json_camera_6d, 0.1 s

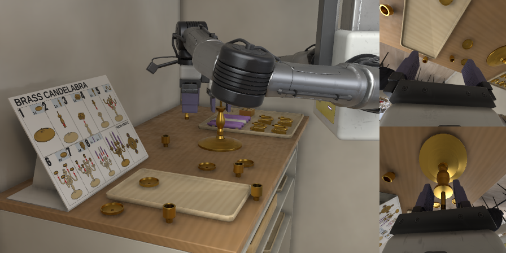R 109 -65 1480, -1 97 26, 99 -2 12, 43. L 3 -60 1094, -1 97 26, 6 -26 96, 94. Base. Camera 1321, 1 -97 -26
{"right": {"position": [0.109, -0.065, 1.480], "rotation": [-0.120, -0.260, 0.958, 0.993, -0.025, 0.117], "gripper": 0.043}, "left": {"position": [0.003, -0.060, 1.094], "rotation": [-0.998, -0.022, 0.060, 0.064, -0.261, 0.963], "gripper": 0.094}, "base": [0.000, 0.000, 0.000]}

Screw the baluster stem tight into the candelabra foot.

{"right": {"position": [0.110, -0.066, 1.481], "rotation": [-0.611, -0.210, 0.763, 0.792, -0.155, 0.591], "gripper": 0.043}, "left": {"position": [0.003, -0.060, 1.094], "rotation": [-0.998, -0.022, 0.060, 0.064, -0.261, 0.963], "gripper": 0.094}, "base": [0.000, 0.000, 0.000]}
